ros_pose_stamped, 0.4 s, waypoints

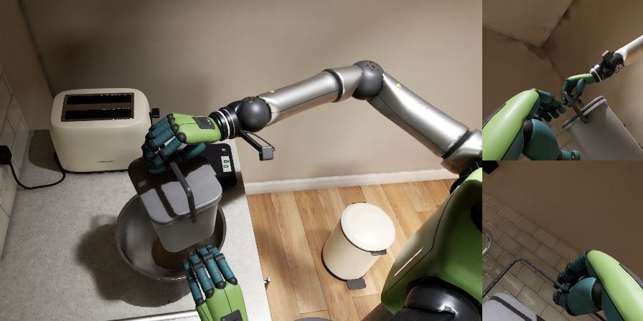R 594 256 372, 31 76 -57, 21 53 82, 3, tips 15 38 125, 21 55 126, 4 55 125, -13 56 121, -28 58 110. L 411 321 292, 82 -42 -40, -36 19 -91, 63, tips 15 -8 124, 21 -86 125, 4 -86 125, -12 -86 121, -27 -87 110. Camera 251 569 964, 30 -56 -77, -81 -58 11
right_pose: {position: {x: 0.5940, y: 0.2561, z: 0.3718}, orientation: {x: 0.167, y: 0.870, z: 0.455, w: 0.090}}
right_gripper: {position: 0.0027}
right_thumb: {thumb_x: 0.0148, thumb_y: 0.0378, thumb_z: 0.1246}
right_index: {index_x: 0.0213, index_y: 0.0554, index_z: 0.1258}
right_middle: {middle_x: 0.0040, middle_y: 0.0554, middle_z: 0.1250}
right_ring: {ring_x: -0.0126, ring_y: 0.0561, ring_z: 0.1213}
right_little: {little_x: -0.0279, little_y: 0.0581, little_z: 0.1096}
left_pose: {position: {x: 0.4114, y: 0.3214, z: 0.2917}, orientation: {x: -0.435, y: 0.716, z: -0.464, w: 0.287}}
left_gripper: {position: 0.0628}
left_thumb: {thumb_x: 0.0151, thumb_y: -0.0078, thumb_z: 0.1244}
left_index: {index_x: 0.0210, index_y: -0.0856, index_z: 0.1252}
left_middle: {middle_x: 0.0041, middle_y: -0.0857, middle_z: 0.1253}
left_ring: {ring_x: -0.0125, ring_y: -0.0861, ring_z: 0.1215}
left_little: {little_x: -0.0272, little_y: -0.0873, little_z: 0.1098}

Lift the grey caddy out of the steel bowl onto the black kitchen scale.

right_pose: {position: {x: 0.5938, y: 0.2559, z: 0.3722}, orientation: {x: 0.167, y: 0.871, z: 0.454, w: 0.090}}
right_gripper: {position: 0.0005}
right_thumb: {thumb_x: 0.0150, thumb_y: 0.0404, thumb_z: 0.1238}
right_middle: {middle_x: 0.0040, middle_y: 0.0556, middle_z: 0.1251}
right_ring: {ring_x: -0.0126, ring_y: 0.0554, ring_z: 0.1214}
right_little: {little_x: -0.0279, little_y: 0.0580, little_z: 0.1096}
left_pose: {position: {x: 0.4114, y: 0.3213, z: 0.2918}, orientation: {x: -0.435, y: 0.716, z: -0.464, w: 0.287}}
left_thumb: {thumb_x: 0.0152, thumb_y: -0.0078, thumb_z: 0.1244}
left_index: {index_x: 0.0210, index_y: -0.0854, index_z: 0.1252}
left_middle: {middle_x: 0.0041, middle_y: -0.0856, middle_z: 0.1253}
left_ring: {ring_x: -0.0125, ring_y: -0.0868, ring_z: 0.1215}
left_little: {little_x: -0.0274, little_y: -0.0885, little_z: 0.1094}
